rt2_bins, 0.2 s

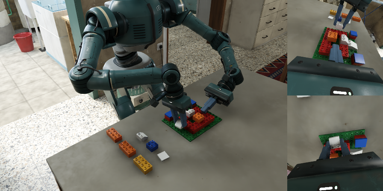R 506 -177 48, 17 12 -98, -99 1 -17, 30. L 516 -42 40, -1 -91 -41, -100 2 -1, 0. Base. Camera 952 -687 626, -66 50 -56, 63 78 -4

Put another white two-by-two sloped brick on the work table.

0 123 122 138 126 128 145 254 128 128 128 128 128 128 255 128 128 128
